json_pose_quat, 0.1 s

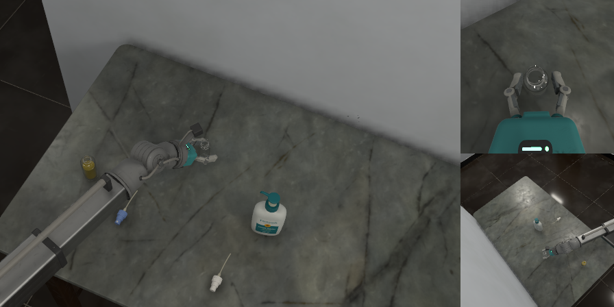R 986 -342 40, 70 -49 -52, -57 -82 0, 46. Camera 210 -633 1379, 50 15 -85, 38 -92 7
{"arm": {"position": [0.986, -0.342, 0.040], "rotation": [0.147, 0.832, -0.260, 0.467], "gripper": 0.046}}

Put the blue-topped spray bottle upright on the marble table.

{"arm": {"position": [0.983, -0.339, 0.037], "rotation": [0.144, 0.834, -0.262, 0.464]}}
